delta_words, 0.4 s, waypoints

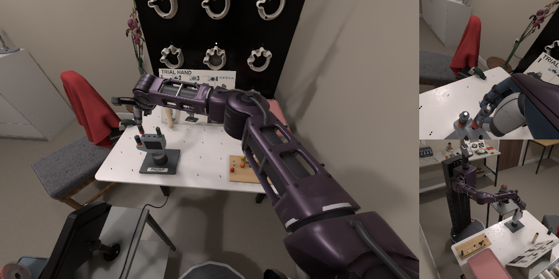R -261 372 449, -29 95 -13, -38 1 93, 10, tips 13 25 104, 20 48 105, 5 48 105, -9 35 47, -18 35 43. Base. Head -14 46. Camera 613, 0 72 70, 100 0 0

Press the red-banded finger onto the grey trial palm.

R right 1 down 9 tipaway 0 close 10t501514496i498494498m500492497r500500500l500500500 B500500500
